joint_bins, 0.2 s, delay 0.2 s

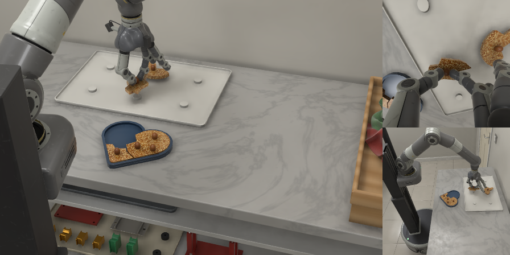R joints 31 47 24 95 -39 51 25, 632 -133 941, 0 0 -100, 84 -55 0, 10, tips 0 -17 175, 30 105 172, 0 17 178, -30 104 173. Torso joints 851. Base. Camera -932 -507 1920, 80 11 -59, 12 -99 -2

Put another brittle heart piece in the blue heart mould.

127 128 128 128 127 128 128 0 128 128 128 128 124 130 128 128 128 128 128 128 128 128 128 128
